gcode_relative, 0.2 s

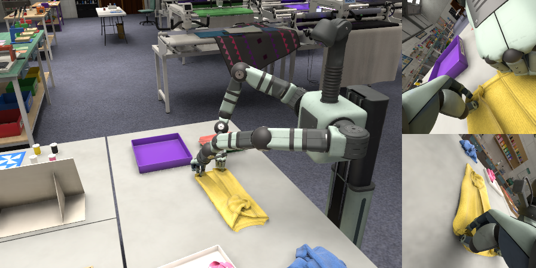R 431 -219 13, 1 0 -100, 27 96 1, 0, tips 13 33 103, 14 46 103, 6 37 53, -8 36 47. L 546 -197 14, 0 0 -100, -45 89 -1, 0, tips 12 -32 103, 14 -48 104, 6 -37 53, -8 -36 47. Base. Camera 733 1169 893, -13 -89 -44, -99 16 -3

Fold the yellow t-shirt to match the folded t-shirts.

T1 G91 G1 X0.0 Y0.6 Z0.3
T1 M100 (thumb) 0.1 2.1 -0.4
T1 M100 (index) 0.1 -2.2 -0.5
T2 G91 G1 X-0.1 Y-0.1 Z0.5 A0.0 B0.0 C0.0 S0.3
T2 M100 (index) 0.9 0.9 -0.7
